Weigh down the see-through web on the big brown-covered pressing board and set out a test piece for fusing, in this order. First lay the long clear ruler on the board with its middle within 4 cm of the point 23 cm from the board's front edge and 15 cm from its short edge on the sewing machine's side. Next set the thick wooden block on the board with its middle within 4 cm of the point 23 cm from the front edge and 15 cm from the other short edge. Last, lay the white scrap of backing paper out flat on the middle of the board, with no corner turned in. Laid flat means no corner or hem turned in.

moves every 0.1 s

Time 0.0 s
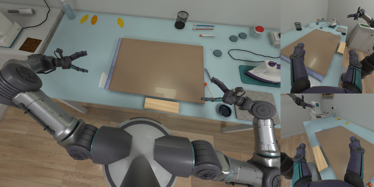C568 R571617299420524555556495583083t500450596i508549597m492549597e605624222 L442616332595522520521496402083t500550596i508451597m492451597e421574283

hold
L500502501499499501500t500496500i500504500m500504500
L501505503497496501500t500493500i500507500m500507500
L502510505494492502500t500490500i500510500m500510500
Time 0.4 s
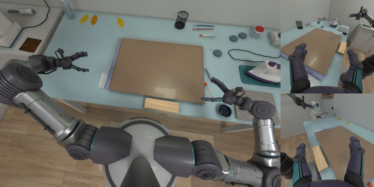C568 R571617299420524555556495583083t500450596i508549597m492549597e605624222 L442617332595524522524494403081t500546596i508455597m492455597e422574284

L503515507491489504500t500489500i500511500m500511500
L504518509489488505500t500491500i500511500m500511500
L504520511489487505500t500493500i500504500m500504500
L504520511489486505500t500495500i500504500m500504500
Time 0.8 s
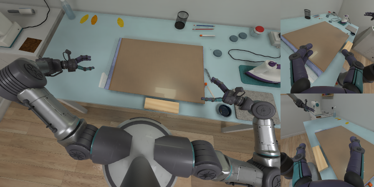C568 R571617299420524555556495583083t500450596i508549597m492549597e605624222 L444626337587535535544481412057t500534596i508466597m492466597e425573286

L504520511489485505500i500504500m500504500
L504520510488485505500t500485499i500517498m500517498
L504520510488486505500t500503500i500501500m500501500
L504519511489486505500t500503500i500498500m500498500
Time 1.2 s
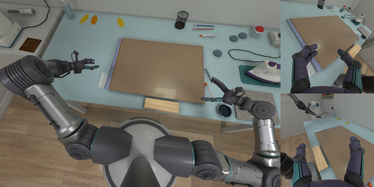C568 R571617299420524555556495583083t500450596i508549597m492549597e605624222 L446635342575549545563471428043t500529597i508474597m492474597e429572289

L504519511489486505500t500505499e516502512
L504520511489486505500t500500499
L504520511489486505500
L504520511488486505500
